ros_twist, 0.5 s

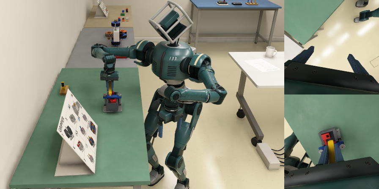R 372 -239 159, -2 -2 -100, 60 -80 0, 17. L 551 325 174, 0 0 -100, -96 28 0, 110. Base. Camera 1655 977 1046, -71 -53 -46, -60 80 1

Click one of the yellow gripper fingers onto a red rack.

right_twist: {linear: {x: 0.005, y: 0.024, z: -0.038}, angular: {x: -0.01, y: 0.00, z: 0.10}}
right_gripper: {position: 0.007}
left_twist: {linear: {x: 0.000, y: 0.000, z: 0.000}, angular: {x: 0.00, y: 0.00, z: 0.00}}
left_gripper: {position: 0.110}
cmd_vel: {linear: {x: 0.000, y: 0.000}, angular: {z: 0.000}}
